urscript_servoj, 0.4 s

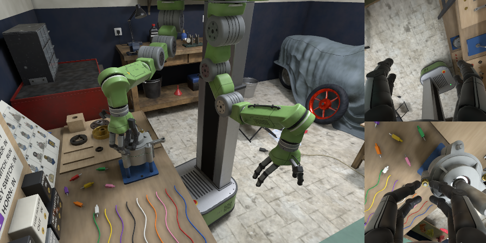R joints -42 53 21 23 139 121 -31, 534 216 163, -1 0 -100, -85 -53 1, 16, tips 19 -16 147, 18 16 146, -18 16 147, -18 -16 146. L joints 85 -15 48 79 59 -146 122, 114 573 70, 0 0 -100, 85 -53 0, 126, tips 18 74 147, 18 -74 147, -18 -74 147, -18 74 147. Torso joints 719. Base. Camera 693 832 645, -47 -71 -52, -83 55 -1
servoj([-0.7361, 0.9249, 0.3662, 0.4090, 2.4235, 2.1061, -0.5427]) # right
rq_move(223) # right
set_thumb([0.019, -0.016, 0.147]) # right
set_index([0.018, 0.016, 0.146]) # right
set_middle([-0.018, 0.016, 0.147]) # right
set_ring([-0.018, -0.016, 0.146]) # right
servoj([1.4846, -0.2624, 0.8328, 1.3870, 1.0269, -2.5497, 2.1284]) # left
rq_move(0) # left
set_thumb([0.018, 0.074, 0.147]) # left
set_index([0.018, -0.074, 0.147]) # left
set_middle([-0.018, -0.074, 0.147]) # left
set_ring([-0.018, 0.074, 0.147]) # left
set_torso([0.719])
set_base([0.000, 0.000, 0.0000])

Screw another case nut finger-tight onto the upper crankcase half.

servoj([-0.7351, 0.9198, 0.3665, 0.4140, 2.4274, 2.1021, -0.5389]) # right
rq_move(243) # right
set_thumb([0.019, -0.010, 0.147]) # right
set_index([0.018, 0.012, 0.146]) # right
set_middle([-0.018, 0.011, 0.147]) # right
set_ring([-0.018, -0.011, 0.146]) # right
servoj([1.4845, -0.2625, 0.8336, 1.3866, 1.0273, -2.5504, 2.1293]) # left
set_base([0.000, 0.000, -0.0001])
